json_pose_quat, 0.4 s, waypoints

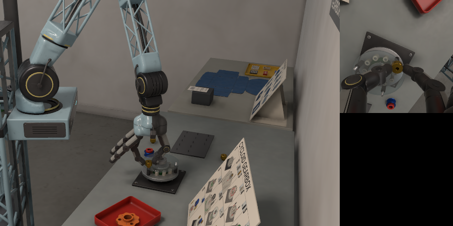R 451 -181 102, 0 0 -100, -100 3 0, 19, tips 0 -20 175, 30 126 155, 0 22 180, -30 126 155. Camera 333 -1448 792, 13 92 -37, 99 -12 5
{"arm": {"position": [0.451, -0.181, 0.102], "rotation": [0.002, -0.695, 0.719, -0.001], "gripper": 0.019, "thumb": [0.000, -0.020, 0.175], "index": [0.030, 0.126, 0.155], "middle": [0.000, 0.022, 0.180], "ring": [-0.030, 0.126, 0.155]}}

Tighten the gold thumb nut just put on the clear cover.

{"arm": {"position": [0.450, -0.182, 0.101], "rotation": [0.000, -0.340, 0.940, 0.001], "gripper": 0.004, "thumb": [0.000, -0.010, 0.171], "index": [0.030, 0.126, 0.156], "middle": [0.000, 0.010, 0.176]}}
